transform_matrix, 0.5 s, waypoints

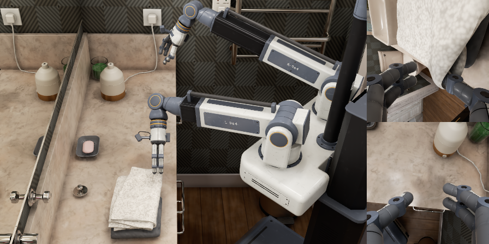R 711 80 253, 35 31 -88, 80 -58 11, 42, tips 0 -30 145, 12 29 147, -12 29 147. L 346 469 112, -56 56 -61, 43 -43 -79, 30, tips 0 24 146, 12 -23 146, -12 -24 146. Camera -540 1280 1308, 53 -56 -63, -72 -70 1
right matrix: 0.484 0.804 0.346 0.711 0.748 -0.585 0.314 0.080 0.455 0.107 -0.884 0.253; gripper: 0.042; thumb: 0.000 -0.030 0.145; index: 0.012 0.029 0.147; middle: -0.012 0.029 0.147
left matrix: 0.707 0.435 -0.558 0.346 0.708 -0.430 0.561 0.469 0.004 -0.791 -0.611 0.112; gripper: 0.030; thumb: 0.000 0.024 0.146; index: 0.012 -0.023 0.146; middle: -0.012 -0.024 0.146

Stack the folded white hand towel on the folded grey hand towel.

right matrix: 0.484 0.804 0.346 0.711 0.748 -0.585 0.314 0.080 0.455 0.107 -0.884 0.252; middle: -0.012 0.030 0.146
left matrix: 0.707 0.435 -0.558 0.349 0.707 -0.430 0.561 0.469 0.004 -0.791 -0.612 0.106; gripper: 0.014; thumb: 0.000 0.015 0.146; index: 0.012 -0.016 0.146; middle: -0.012 -0.014 0.146
